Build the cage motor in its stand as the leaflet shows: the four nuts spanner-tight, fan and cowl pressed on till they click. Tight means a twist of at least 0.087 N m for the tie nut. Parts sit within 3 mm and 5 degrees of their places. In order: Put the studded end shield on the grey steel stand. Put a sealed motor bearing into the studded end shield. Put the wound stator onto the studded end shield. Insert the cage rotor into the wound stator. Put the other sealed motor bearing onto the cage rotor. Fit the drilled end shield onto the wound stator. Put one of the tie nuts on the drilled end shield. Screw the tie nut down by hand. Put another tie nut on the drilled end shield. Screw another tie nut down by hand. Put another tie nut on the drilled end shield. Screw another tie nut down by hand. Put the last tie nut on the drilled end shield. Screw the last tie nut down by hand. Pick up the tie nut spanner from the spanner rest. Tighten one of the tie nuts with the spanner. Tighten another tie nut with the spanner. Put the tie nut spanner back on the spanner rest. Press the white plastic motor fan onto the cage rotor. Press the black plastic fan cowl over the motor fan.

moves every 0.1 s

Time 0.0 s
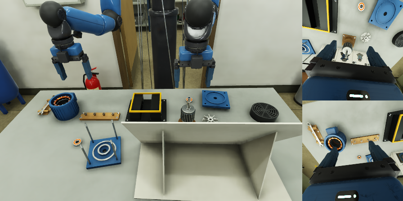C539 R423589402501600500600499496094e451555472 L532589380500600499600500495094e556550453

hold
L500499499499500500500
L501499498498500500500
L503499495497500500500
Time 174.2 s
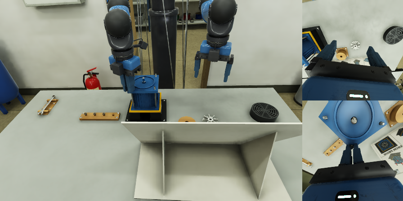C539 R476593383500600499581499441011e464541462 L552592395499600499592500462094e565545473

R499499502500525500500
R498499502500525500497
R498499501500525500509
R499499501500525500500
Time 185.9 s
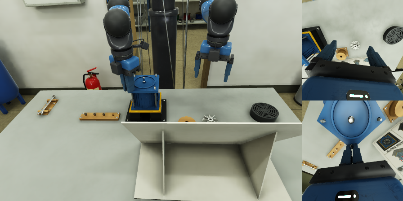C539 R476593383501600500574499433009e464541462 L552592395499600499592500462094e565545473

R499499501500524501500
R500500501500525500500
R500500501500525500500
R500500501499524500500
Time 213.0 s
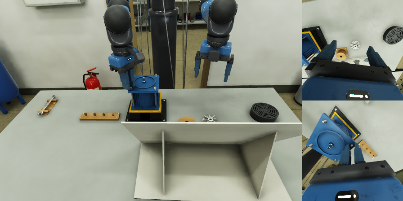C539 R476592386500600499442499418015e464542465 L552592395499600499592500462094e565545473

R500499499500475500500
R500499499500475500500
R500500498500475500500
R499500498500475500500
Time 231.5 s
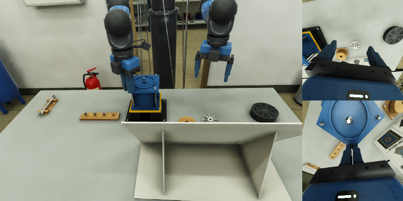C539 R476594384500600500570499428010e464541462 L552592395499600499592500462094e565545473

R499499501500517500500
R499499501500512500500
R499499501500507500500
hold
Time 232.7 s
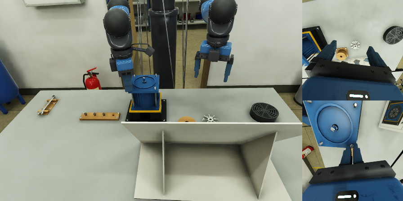C539 R476594385500600500516500401010e464541464 L552592395499600499592500462094e565545473

R500498502500522500500
R500498502500522500500
R500498502500523500500
R500498502500523500500
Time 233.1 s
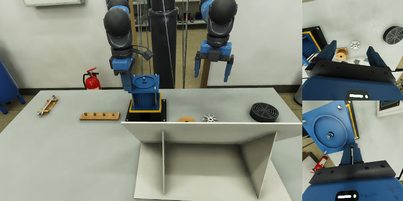C539 R476593385500600500485500401010e464542464 L552592395499600499592500462094e565545473

R500498502500522500500
R500498502500522500500
R500498502499522500500
R500498502499523500500
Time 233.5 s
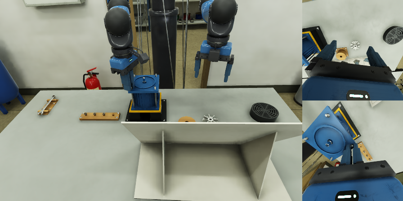C539 R476593386500600499453499412010e464542465 L552592395499600499592500462094e565545473

R501498502500523500500
R501498502500522500500
R501498501500521500500
R501498501500518500500
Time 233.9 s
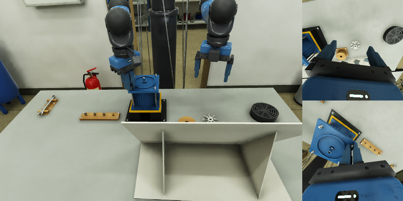C539 R476593387500600500424499435010e464542466 L552592395499600499592500462094e565545473

R500498501500513500500
R500498500500506500500
R500498500500502500500
hold
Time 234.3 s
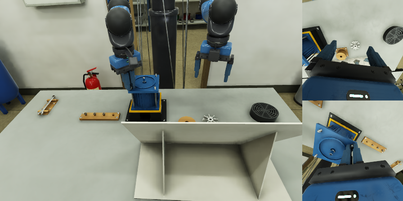C539 R476593387499600500418500443010e464542466 L552592395499600499592500462094e565545473

hold
R499498500500500500515
R499498500500500500505
hold
R500499501
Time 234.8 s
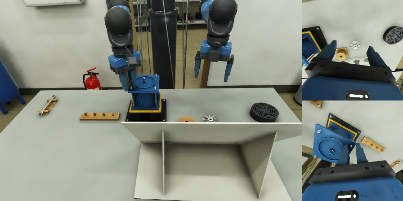C539 R476593386499600500418499443025e464542465 L552592395499600499592500462094e565545473

R502499502500499500497
R501500502500500500497
R500499502500500500500
R500498501
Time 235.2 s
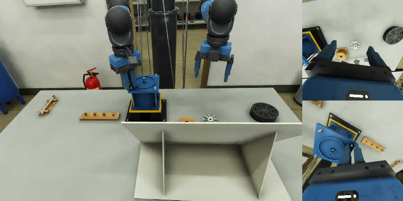C539 R476593387499600500418499442015e464542466 L552592395499600499592500462094e565545473

R500497499500499500500
R500496499500497500497
R500497500500494500500
R500498499500491500500
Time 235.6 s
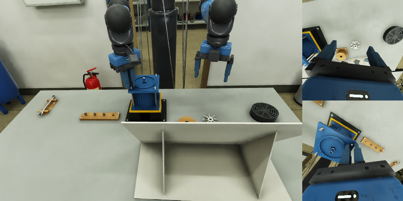C539 R476591387499600500420499440014e464542465 L552592395499600499592500462094e565545473

R500499499500485500500
R500499499500479500500
R499500499500476500500
R499500498500475500500
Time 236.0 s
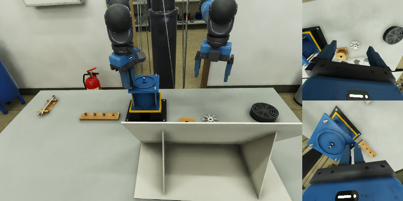C539 R476591386499600499443499418014e464542465 L552592395499600499592500462094e565545473

R499500498500475500500
R499500499500475500500
R499500499500475500500
R500500498500476500500
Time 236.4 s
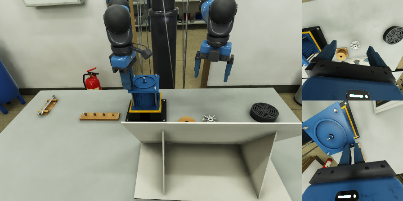C539 R476591385500600499478499402014e464542464 L552592395499600499592500462094e565545473

R500500498500476500500
R500500499500475500500
R500500499500475500500
R501499498500475500500
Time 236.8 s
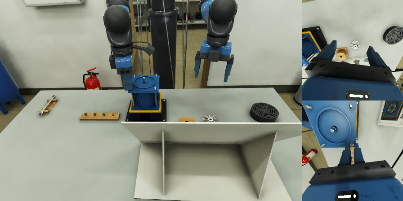C539 R476592385500600499516499401014e464541464 L552592395499600499592500462094e565545473

R501499498500475500500
R501500499500475500500
R501500499500475500500
R500500498500475500500
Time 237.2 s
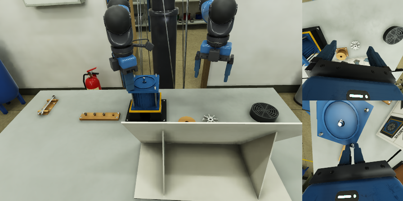C539 R476592384500600499548499412014e464541463 L552592395499600499592500462094e565545473

R500500498500476500500
R501500499500476500500
R502500500500475500500
R502499500500475500500
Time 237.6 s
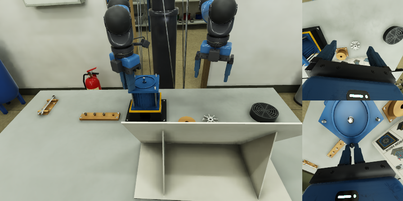C539 R476592383500600499577499436014e464541462 L552592395499600499592500462094e565545473

R502499499500475500500
R501500499500475500500
R501500500500475500500
R502500500500475500500
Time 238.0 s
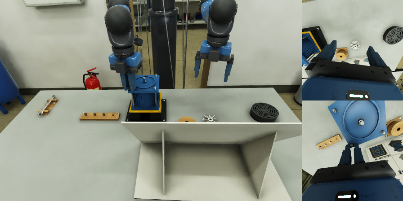C539 R477592383501600500597499475014e464541462 L552592395499600499592500462094e565545473

R502499500500475500500
R501499500500475500500
R501499500500476500500
R502499500500476500500
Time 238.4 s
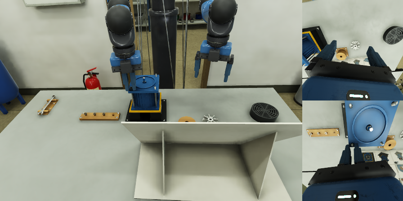C539 R478591383501600500599499513014e465541462 L552592395499600499592500462094e565545473

R502499501500475500500
R502500501500475500500
R501500501500478500500
R501500501500483500500
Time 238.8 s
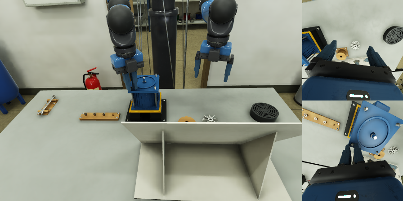C539 R479591383501600500588499548014e465541462 L552592395499600499592500462094e565545473

R500501501500489500500
R500502501500494500500
R500503500
R500504500
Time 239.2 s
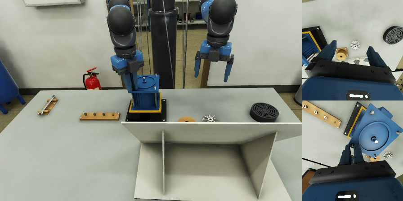C539 R479592384501600500582499558014e465541462 L552592395499600499592500462094e565545473

hold
R500501500
hold
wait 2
R500499500500500500497
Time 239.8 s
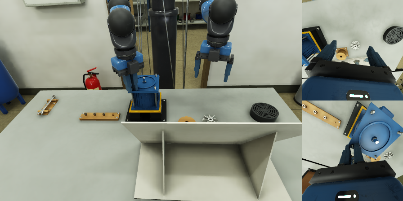C539 R479593383501600500582499558014e465541462 L552592395499600499592500462094e565545473

R500500500500500500496
R500500500
R499500500500500501497
hold
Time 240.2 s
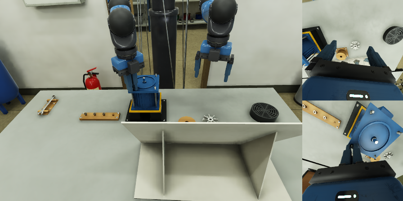C539 R479593384501600500582499558010e465541462 L552592395499600499592500462094e565545473

R499500500500500500500
hold
hold
R499500499500505500500
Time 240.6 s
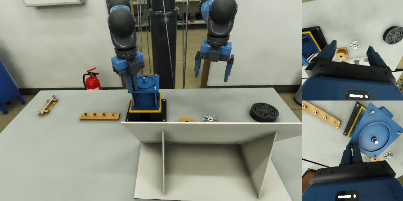C539 R479593384501600501582499558009e465541462 L552592395499600499592500462094e565545473

R499500499500510500500
R498500499500516500500
R498500499500521501500
R498500499500522501500
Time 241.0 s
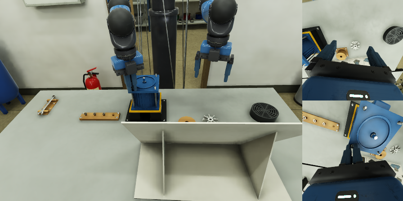C539 R479593383501600501591499541009e465541462 L552592395499600499592500462094e565545473

R498500499500523500500
R498500499499523500500
R498500499499522500500
R498500499500522500500
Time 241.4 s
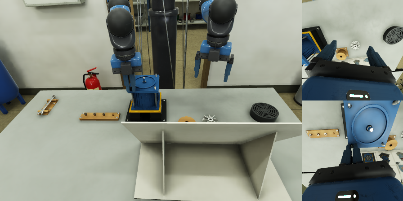C539 R478593383501600500600499503009e465541462 L552592395499600499592500462094e565545473

R498499499500522500500
R498500499500523500500
R498500499500523500500
R498500499500522500500
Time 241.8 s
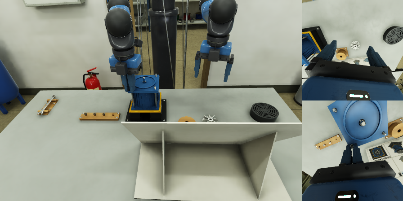C539 R477593383501600500595499468009e464541461 L552592395499600499592500462094e565545473

R498500499499522500500
R498500500499523501500
R498500500500523501500
R498500500500522500500
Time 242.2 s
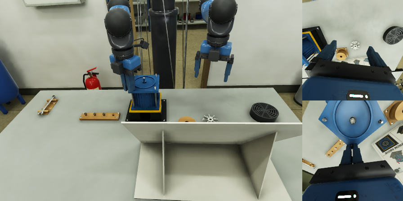C539 R476593384500600500578500438009e464541462 L552592395499600499592500462094e565545473

R498500500499521500500
R499500500499518500500
R499500500500513500500
R499500500500506500500
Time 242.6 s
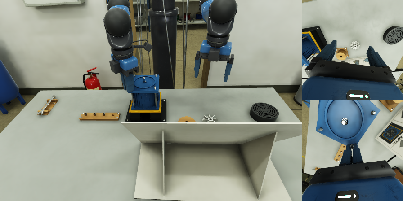C539 R476593384501600500559499419009e464541462 L552592395499600499592500462094e565545473

hold
hold
R499500499500505500500
R499500500500510500500
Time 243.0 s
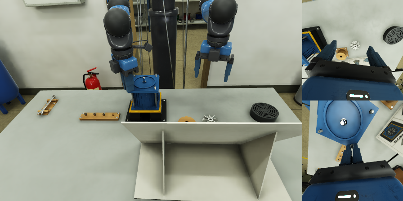C539 R476593384501600500555500416009e464541462 L552592395499600499592500462094e565545473

R499500500499516500500
R498500501499520501500
R499500501500522501500
R499500502500523500500
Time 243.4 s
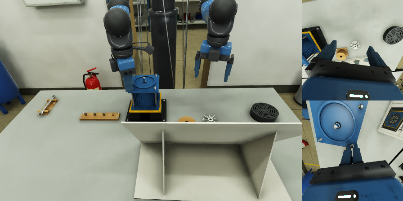C539 R476593385500600500529500404009e464541463 L552592395499600499592500462094e565545473

R499500501500523500500
R499500501500522500500
R499500501500522500500
R499500501500523500500
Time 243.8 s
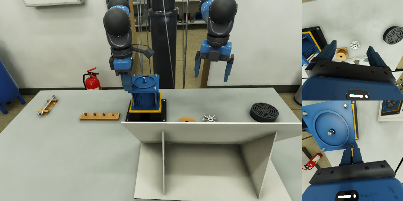C539 R476593385500600500495500400009e464542464 L552592395499600499592500462094e565545473

R499500501500523501500
R499501501500522501500
R499501501500522500500
R500500501500523500500
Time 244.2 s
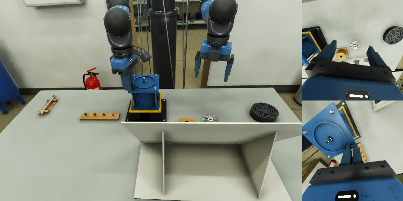C539 R476593386500600500461500408009e464542464 L552592395499600499592500462094e565545473

R500500501500523501500
R500500501500523501500
R500500502499523500500
R500500502499522500500
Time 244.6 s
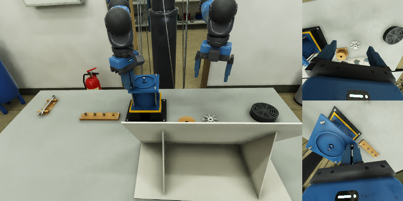C539 R476593386500600500435500424009e464542465 L552592395499600499592500462094e565545473

R500500501500518500500
R500500501500512500500
R499500500500506500500
hold
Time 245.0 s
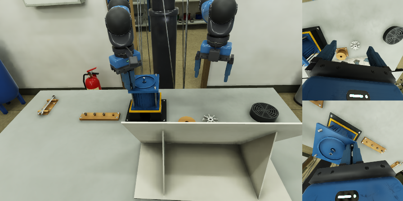C539 R476593387500600499419500442009e464542466 L552592395499600499592500462094e565545473

hold
R499500500500500501506
hold
hold
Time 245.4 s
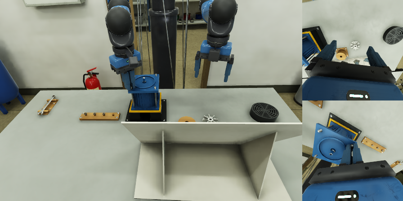C539 R476593387499600499418499442009e464542466 L552592395499600499592500462094e565545473

hold
hold
R500498500
R501497500
